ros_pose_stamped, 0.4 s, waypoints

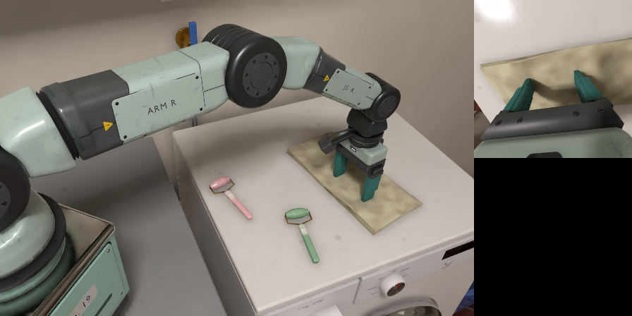R 544 -400 20, 0 0 -100, 58 81 0, 80. Camera -203 -438 701, 70 30 -66, 39 -92 0
pose: {position: {x: 0.5442, y: -0.4003, z: 0.0203}, orientation: {x: 0.306, y: 0.952, z: -0.002, w: 0.000}}
gripper: {position: 0.0799}

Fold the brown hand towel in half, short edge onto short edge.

pose: {position: {x: 0.5222, y: -0.3878, z: 0.0257}, orientation: {x: 0.246, y: 0.969, z: 0.000, w: 0.000}}
gripper: {position: 0.0800}
